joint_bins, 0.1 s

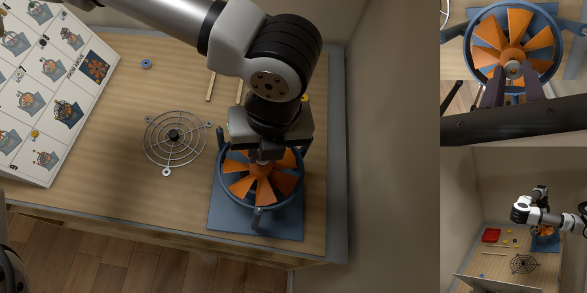R joints -13 108 91 128 75 78 -118, 468 -298 176, -1 0 -100, 7 -100 0, 24. Torso joints 670. Base. Camera 274 -255 605, 44 7 -90, 2 -100 -6

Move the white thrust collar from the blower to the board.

128 127 130 120 129 129 136 0 128 128 128 128
